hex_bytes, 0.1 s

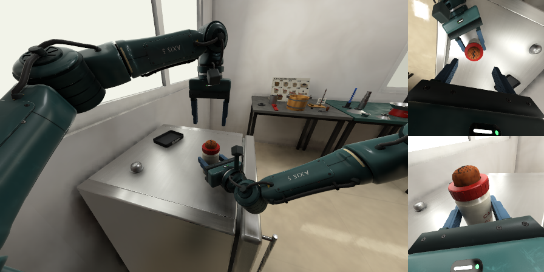R 20 305 400, -43 14 89, 90 0 44, 60. L 17 159 397, 0 100 0, -98 0 19, 78. Base. Camera 1208, 0 47 88, 100 0 0

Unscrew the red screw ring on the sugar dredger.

8008008008008008008C780E7DE8857FA7FE8194A7800800800
